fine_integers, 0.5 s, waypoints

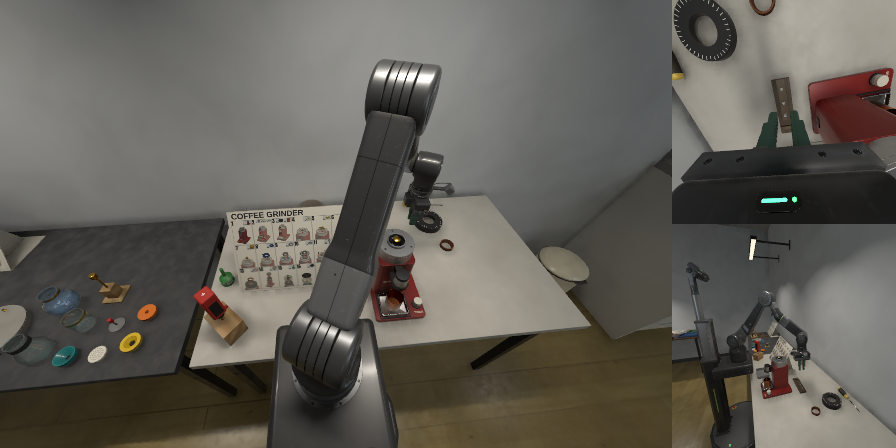R 503 -335 192, 0 0 -100, -99 10 0, 18. Base. Camera -88 -9 817, 69 -6 -73, -8 -100 0
50295,-33497,19236,-21058,23312,-6,1781,0,0,0

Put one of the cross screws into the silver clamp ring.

50911,-33838,6947,-17974,25749,-26,1774,-10,-12,-2
